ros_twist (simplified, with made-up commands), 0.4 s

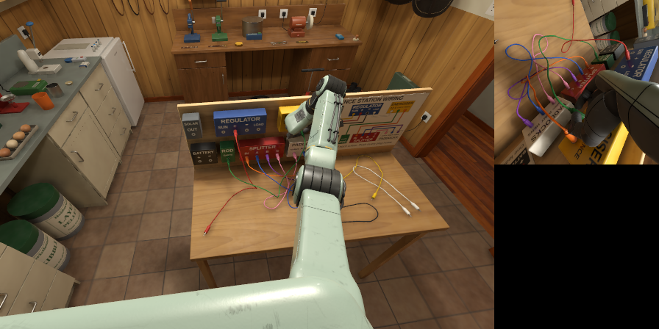R 347 752 259, 39 47 -79, -90 2 -43, 0, tips 22 42 129, 24 69 131, 8 53 79, -13 50 70. Base. Head 83 48. Camera 40 79 847, 8 66 -74, 99 -12 0

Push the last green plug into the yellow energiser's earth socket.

twist: {linear: {x: 0.002, y: 0.009, z: -0.019}, angular: {x: 0.00, y: 0.00, z: 0.00}}
gripper: {position: 0.000}
thumb: {thumb_x: 0.000, thumb_y: 0.000, thumb_z: 0.000}
index: {index_x: 0.000, index_y: 0.000, index_z: 0.000}
middle: {middle_x: 0.000, middle_y: 0.000, middle_z: 0.000}
ring: {ring_x: 0.000, ring_y: 0.000, ring_z: 0.000}
cmd_vel: {linear: {x: 0.000, y: 0.000}, angular: {z: 0.000}}
head: {pan: 0.00, tilt: 0.00}
